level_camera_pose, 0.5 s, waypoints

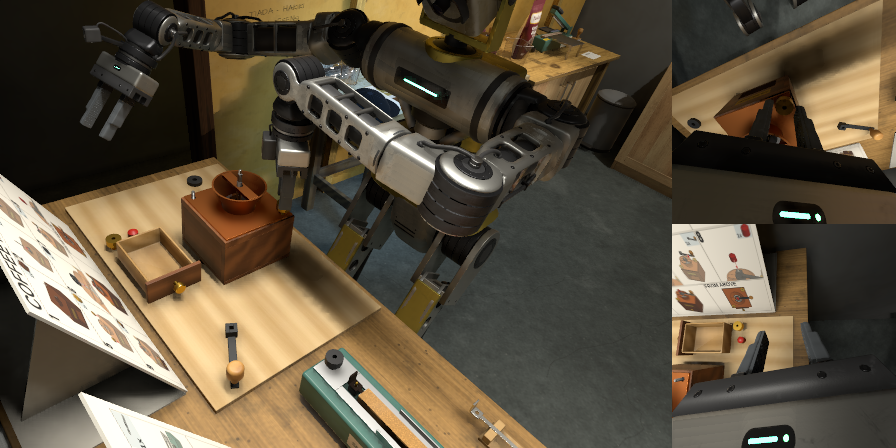R -350 481 814, -39 77 -51, -80 0 60, 46. L -6 500 704, 0 100 0, 13 0 -99, 30. Base. Camera 643, 10 61 79, 99 -16 0
R413620453461577449420500560046 L499625426500600500513500401030 B500500500

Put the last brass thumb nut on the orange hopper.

R416624447484584448404500529046 L502614420507600506559501419030
